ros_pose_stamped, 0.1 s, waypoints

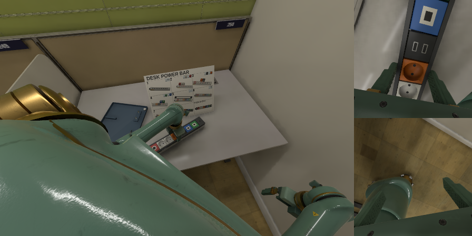R 358 -311 801, 0 0 -100, 0 -100 0, 110. L 341 236 802, 0 -1 -100, -34 -94 1, 59. Base. Head 37 56. Camera 103 43 1423, 45 34 -83, 61 -80 0
right_pose: {position: {x: 0.3578, y: -0.3110, z: 0.8012}, orientation: {x: 1.000, y: 0.000, z: 0.000, w: 0.002}}
right_gripper: {position: 0.1100}
left_pose: {position: {x: 0.3408, y: 0.2358, z: 0.8020}, orientation: {x: 0.985, y: -0.172, z: 0.000, w: 0.004}}
left_gripper: {position: 0.0592}
base: {forward: 0.0000, left: 0.0000, turn_left: 0.000}
head: {pan: 0.650, tilt: 0.970}

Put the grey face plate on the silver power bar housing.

right_pose: {position: {x: 0.3578, y: -0.3108, z: 0.8013}, orientation: {x: 1.000, y: 0.000, z: 0.000, w: 0.000}}
left_pose: {position: {x: 0.3401, y: 0.2353, z: 0.7985}, orientation: {x: 0.986, y: -0.168, z: -0.003, w: 0.004}}
left_gripper: {position: 0.0494}
base: {forward: 0.0000, left: 0.0001, turn_left: 0.000}
head: {pan: 0.650, tilt: 0.959}
